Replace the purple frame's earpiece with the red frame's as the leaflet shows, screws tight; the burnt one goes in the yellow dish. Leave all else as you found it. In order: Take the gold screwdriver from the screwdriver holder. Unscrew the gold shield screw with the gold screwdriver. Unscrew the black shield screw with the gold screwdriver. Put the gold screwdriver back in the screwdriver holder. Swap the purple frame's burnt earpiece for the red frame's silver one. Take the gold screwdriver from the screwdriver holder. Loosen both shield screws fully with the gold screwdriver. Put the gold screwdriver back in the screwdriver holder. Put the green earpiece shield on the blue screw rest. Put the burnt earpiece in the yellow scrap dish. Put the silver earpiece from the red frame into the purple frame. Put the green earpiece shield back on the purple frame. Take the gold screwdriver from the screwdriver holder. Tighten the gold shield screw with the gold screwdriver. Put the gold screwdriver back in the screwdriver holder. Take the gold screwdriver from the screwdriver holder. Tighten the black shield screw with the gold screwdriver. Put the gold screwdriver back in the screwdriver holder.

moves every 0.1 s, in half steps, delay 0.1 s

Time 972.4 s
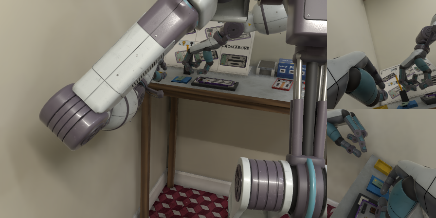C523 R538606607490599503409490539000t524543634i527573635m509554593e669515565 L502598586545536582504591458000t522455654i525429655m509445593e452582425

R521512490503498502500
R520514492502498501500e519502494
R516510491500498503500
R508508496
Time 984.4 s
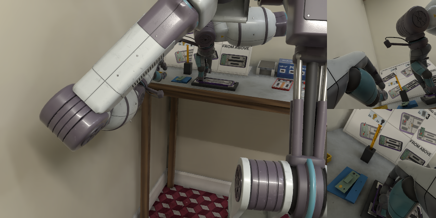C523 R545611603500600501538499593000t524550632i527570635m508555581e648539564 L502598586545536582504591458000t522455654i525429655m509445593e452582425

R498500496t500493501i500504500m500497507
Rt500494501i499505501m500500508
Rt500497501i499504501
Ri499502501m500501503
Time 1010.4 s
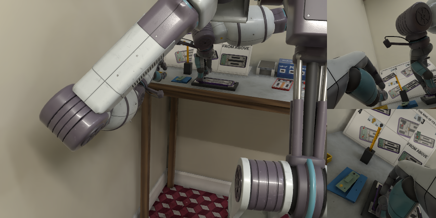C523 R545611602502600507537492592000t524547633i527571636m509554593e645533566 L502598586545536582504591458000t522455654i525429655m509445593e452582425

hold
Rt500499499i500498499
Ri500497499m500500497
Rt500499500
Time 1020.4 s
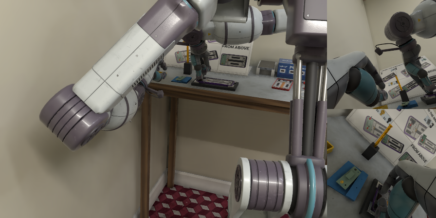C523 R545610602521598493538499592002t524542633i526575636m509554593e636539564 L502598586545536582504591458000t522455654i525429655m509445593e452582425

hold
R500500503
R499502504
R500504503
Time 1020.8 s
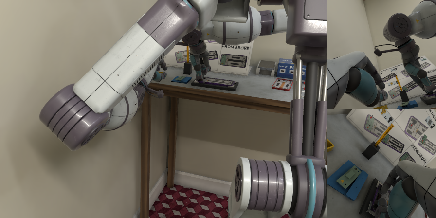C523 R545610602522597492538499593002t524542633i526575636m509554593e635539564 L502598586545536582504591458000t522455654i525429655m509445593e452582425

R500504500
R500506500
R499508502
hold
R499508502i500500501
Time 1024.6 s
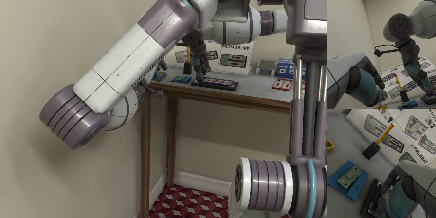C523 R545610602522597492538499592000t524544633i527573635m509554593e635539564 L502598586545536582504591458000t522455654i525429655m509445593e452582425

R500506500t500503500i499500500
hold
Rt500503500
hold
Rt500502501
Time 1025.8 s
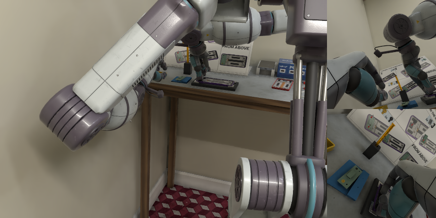C523 R545610602522597492538499592000t524549632i527572634m509554588e635539564 L502598586545536582504591458000t522455654i525429655m509445593e452582425

hold
R501504498t500499501
R501502498t500497501i500501501m500500502
Rt500494501m499500504
R500500500t500493501i499502501m499500505
Rt500494501m500500503
Rt500496501i499502501
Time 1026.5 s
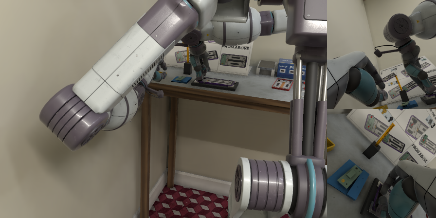C523 R545610602522597492538499593000t524545632i527572635m508554592e635539564 L502598586545536582504591458000t522455654i525429655m509445593e452582425

hold
Rt501500500
Ri500502501
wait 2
R500502500
Rt499500501
R500504500i499502501
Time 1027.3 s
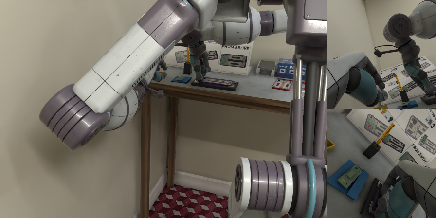C523 R545610602522597492538499593001t524543633i527574635m509554593e635539564 L502598586545536582504591458000t522455654i525429655m509445593e452582425

hold
hold
R502504501
hold
hold
R502506501t500499500
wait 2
Rt500503500i500497501
Rt500505500i500496501
R502506501i500499500
Rt500501499i500499499
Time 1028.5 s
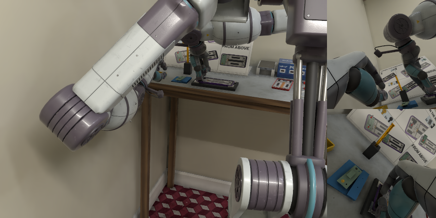C523 R545610602522597492538499593000t524544634i527572636m509554593e635539564 L502598586545536582504591458000t522455654i525429655m509445593e452582425

Rt501502498m500500498
R502506501m500500497
Rm500500496
Rm500500497
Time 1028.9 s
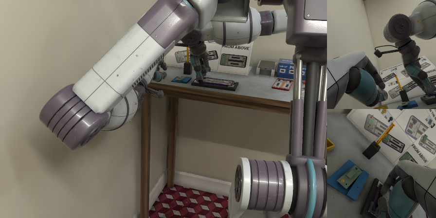C523 R545610602522597492538499592000t524543633i527573635m509554591e635539564 L502598586545536582504591458000t522455654i525429655m509445593e452582425

hold
hold
Rm500500498
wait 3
R500504500
hold
hold
R500502500
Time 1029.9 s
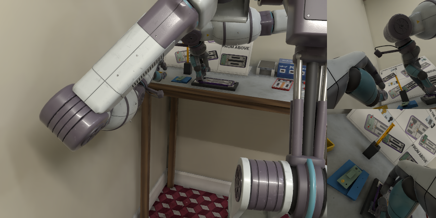C523 R545610602522597492538499592000t524543633i527573635m509554586e635539564 L502598586545536582504591458000t522455654i525429655m509445593e452582425

hold
hold
hold
R498502499
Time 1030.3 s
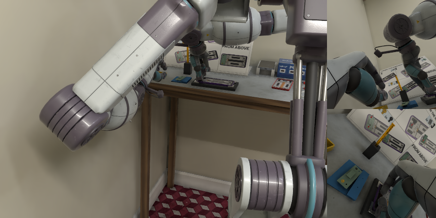C523 R545610602522597492538499593000t524544633i527573635m509554586e635539564 L502598586545536582504591458000t522455654i525429655m509445593e452582425

hold
hold
R500502500
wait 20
Rt500502499
hold
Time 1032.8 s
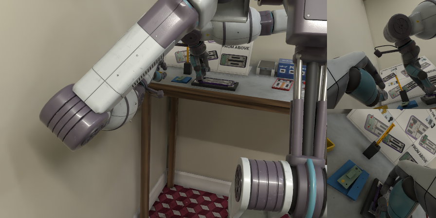C523 R545610602522597492538499592000t524544633i527573635m509554586e635539564 L502598586545536582504591458000t522455654i525429655m509445593e452582425

hold
hold
hold
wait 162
R500500500
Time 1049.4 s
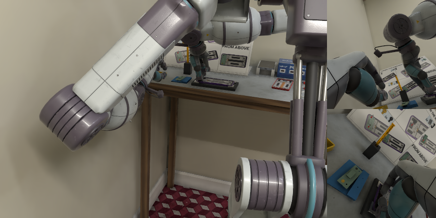C523 R545610602522597492538499592000t524544633i527573635m509554586e635539564 L502598586545536582504591458000t522455654i525429655m509445593e452582425

hold
hold
R500500500
hold
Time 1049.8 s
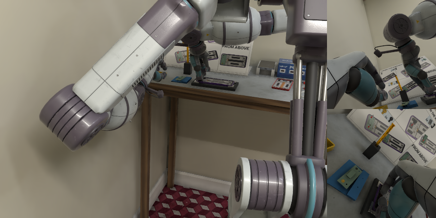C523 R545610602522597492538499593000t524544633i527573635m509554586e635539564 L502598586545536582504591458000t522455654i525429655m509445593e452582425

hold
hold
hold
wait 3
R500498500
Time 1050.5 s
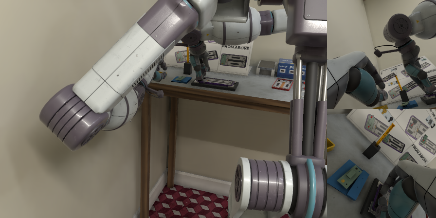C523 R545610602522597492538499593000t524544633i527573635m509554586e635539564 L502598586545536582504591458000t522455654i525429655m509445593e452582425

hold
hold
Rt500501500
hold
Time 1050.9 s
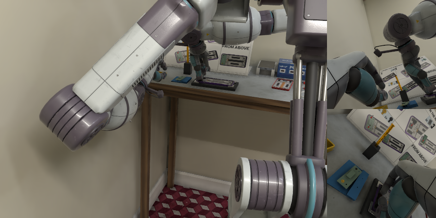C523 R545610602522597492538499593000t524545633i527572635m509554586e635538564 L502598586545536582504591458000t522455654i525429655m509445593e452582425

hold
R502502501
R502504501i500498500
hold
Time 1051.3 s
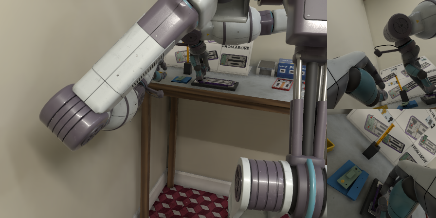C523 R545610602522597492538499593000t524544633i527572635m509554586e635538564 L502598586545536582504591458000t522455654i525429655m509445593e452582425

R500504500i500499500
hold
R500506500
hold
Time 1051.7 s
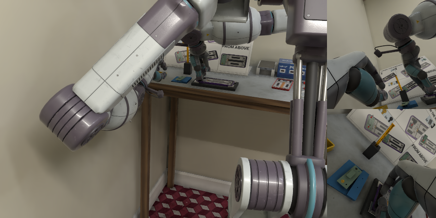C523 R545610602522597492538499592000t524544633i527572635m509554586e635538564 L502598586545536582504591458000t522455654i525429655m509445593e452582425

hold
hold
Rt501504498i501498499m500501499
Rm500501497
hold
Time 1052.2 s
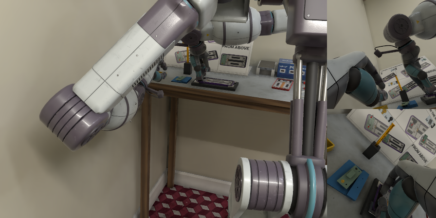C523 R545610602522597492538499592000t524544633i527572635m509555586e635539564 L502598586545536582504591458000t522455654i525429655m509445593e452582425

Ri500497500m500500497
Rm500500497
hold
hold
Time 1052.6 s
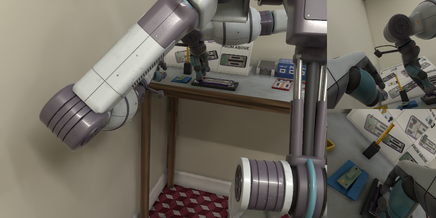C523 R545610602522597492538499592000t524543633i527572635m509555582e635539564 L502598586545536582504591458000t522455654i525429655m509445593e452582425

hold
R500502500
hold
R500502500
R498500499
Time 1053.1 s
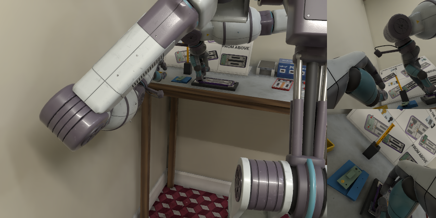C523 R545610603522597492538499593000t524544633i527572635m509555581e635538564 L502598586545536582504591458000t522455654i525429655m509445593e452582425

hold
R500500500
hold
R500500500
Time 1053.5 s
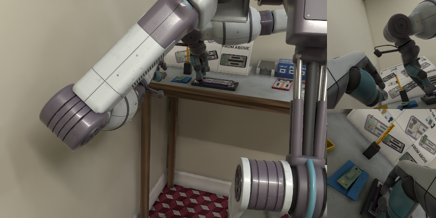C523 R545610602522597492538499593000t524544633i527572636m509555581e635538565 L502598586545536582504591458000t522455654i525429655m509445593e452582425

hold
hold
R500500500
R500498500
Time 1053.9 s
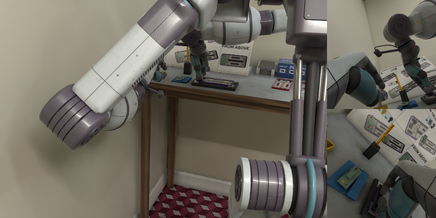C523 R545610602522597492538499593000t524544633i527572636m509555581e635538565 L502598586545536582504591458000t522455654i525429655m509445593e452582425

hold
R500498500
R502498501t500503499i500498499e501506498
R502496501
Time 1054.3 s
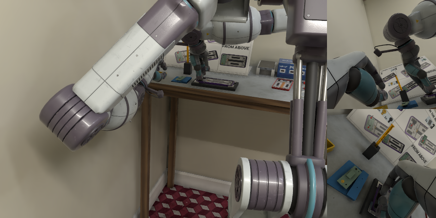C523 R545609602522597492538499593000t524546632i527569635m509555581e635538564 L502598586545536582504591458000t522455654i525429655m509445593e452582425

hold
Rt500502500i500499500
hold
hold
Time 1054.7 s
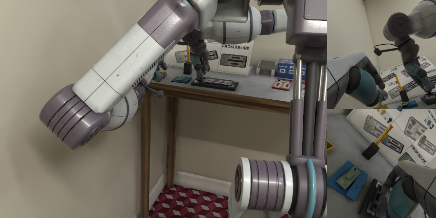C523 R545609602522597492538499593000t524547632i528568634m509555581e635539564 L502598586545536582504591458000t522455654i525429655m509445593e452582425

Rt500502500i500499500
hold
Rt500503499
Ri500499500
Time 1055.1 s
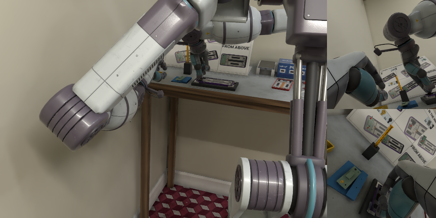C523 R545609602522597492538499593000t524547633i528567634m509555581e635539564 L502598586545536582504591458000t522455654i525429655m509445593e452582425

hold
hold
R500504500
Rm500500501
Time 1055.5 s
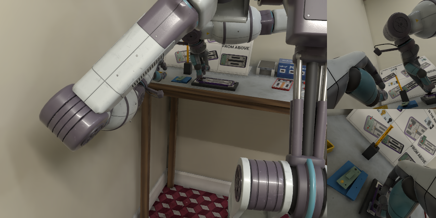C523 R545609602522597492538499593000t524548632i528567634m509555581e635539564 L502598586545536582504591458000t522455654i525429655m509445593e452582425

R501504498
R501504498
R498504499m500500501
R498504499
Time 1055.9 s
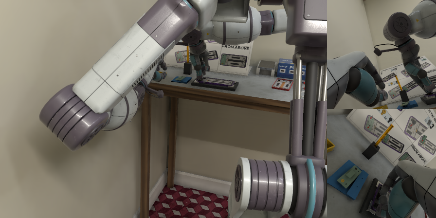C523 R545609602522597492538499593000t524548632i528566634m509555582e635539564 L502598586545536582504591458000t522455654i525429655m509445593e452582425

R500504497
Rt501502500
Rm500500501
hold
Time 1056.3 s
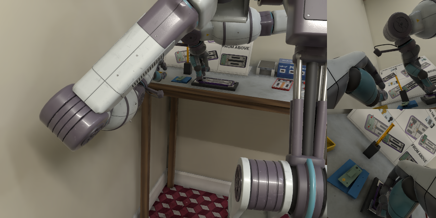C523 R545610601522597492538499593000t524549632i528567634m509555582e635539564 L502598586545536582504591458000t522455654i525429655m509445593e452582425

Ri500499500
R500498500t500502499m500500499
R500496500i500498499
R500496500i500499499
R500494500t500498500i500502500m500500503
R500494500t500493501i499507501m500498505
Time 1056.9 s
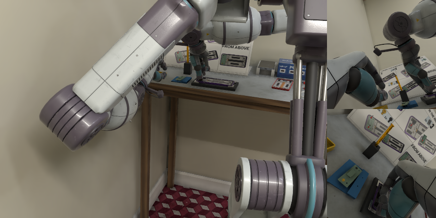C523 R545609601522597492538499593000t524549632i528566634m509555582e635539564 L502598586545536582504591458000t522455654i525429655m509445593e452582425

R500492503t500491501i499509501m500499509
R500494503m500500507
Rt500497500m500501505
hold
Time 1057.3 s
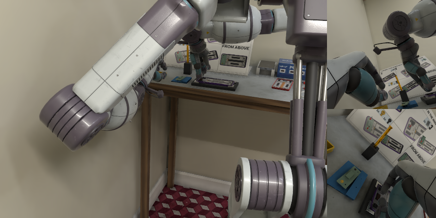C523 R545608602522597492538499593003t524541633i527575635m509554591e635538565 L502598586545536582504591458000t522455654i525429655m509445593e452582425

hold
hold
R498488499502492501500t500502500
R500478497500486503500t500504499i500498499m500500499
R501472498499482504500t500501500i500499500m499500500
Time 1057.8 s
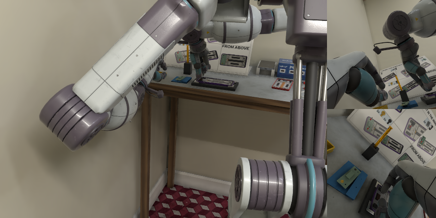C523 R544607602522597493536499593004t524541633i527576635m509554593e636537565 L502598586545536582504591458000t522455654i525429655m509445593e452582425

R502474501497480505500t500501500i500499500
R500478500498478506500t500502499i500498499m500500497
R498488499498476506500t500503499i500497499m500500496
R501492498498474506500t500499501i500500501m500500501e537494499
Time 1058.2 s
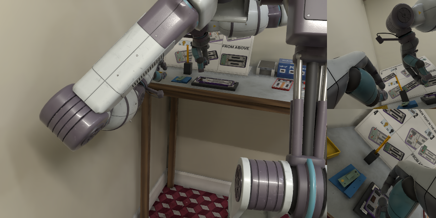C523 R544602602520598495522501598001t524543633i527574635m508554592e642533566 L502598586545536582504591458000t522455654i525429655m509445593e452582425

R501490498498474506500t500498501i500501501
R502492497498474506500
R499492494499472509500
R499494494499472509500
